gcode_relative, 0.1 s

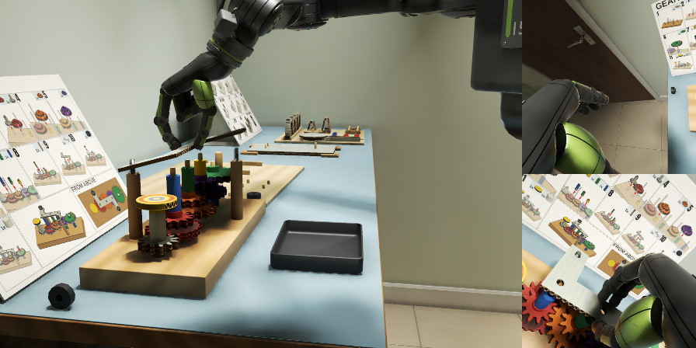R 475 -318 989, 0 0 -100, 84 -54 0, 22, tips 16 30 124, 24 66 125, 6 68 125, -10 43 56, -22 42 51. L 424 -45 1273, 0 0 -100, -100 0 0, 96, tips 15 12 123, 21 -106 124, 4 -106 125, -13 -107 122, -28 -104 102. Base. Camera 665 492 1108, -35 -91 -20, -93 36 0

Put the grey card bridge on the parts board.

T1 G91 G1 X0.2 Y-0.2 Z1.1 A0.0 B0.0 C0.0 S4.0
